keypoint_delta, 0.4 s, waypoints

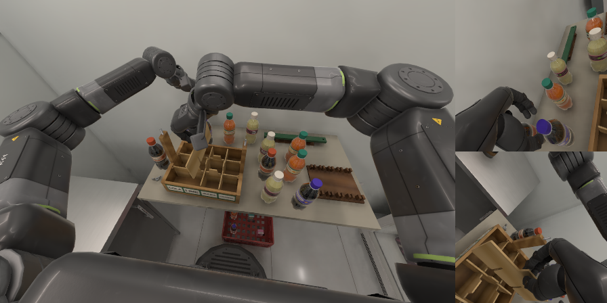R -95 326 323, 15 94 31, -98 10 17, 0, tips 15 38 124, 24 52 125, 6 52 125, -10 42 56, -22 42 51. L -102 362 524, 0 100 1, -77 1 -64, 34, tips 15 -22 124, 23 -71 125, 7 -71 125, -10 -40 66, -21 -39 60. Head 7 50. Camera 1483, 0 77 64, 100 0 0

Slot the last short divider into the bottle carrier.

R464564525480502505480499506t501514495i498494498m500494497r500500500l500500500 L500500500496500497503500503t500500500i500500500m500500500r500500500l500500500
